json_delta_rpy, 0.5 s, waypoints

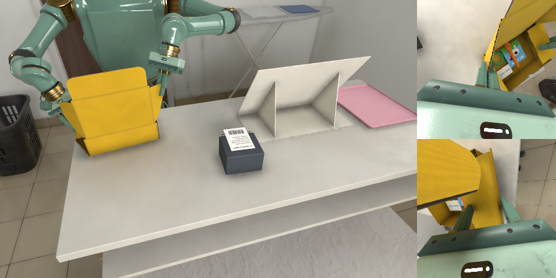R 592 -146 865, 1 39 -92, 20 -90 -38, 62. L 598 133 961, 37 -32 -87, -53 -85 9, 2. Base. Camera 1430 157 1400, -77 13 -62, 17 99 -1

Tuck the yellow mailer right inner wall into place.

{"right": {"position": {"x": -1.8, "y": 18.0, "z": -2.9}, "rotation": {"roll": -8.8, "pitch": 0.5, "yaw": 0.9}}, "left": {"position": {"x": -0.3, "y": -0.6, "z": 0.4}, "rotation": {"roll": -0.1, "pitch": 0.1, "yaw": -0.1}, "grip": 0.00}}
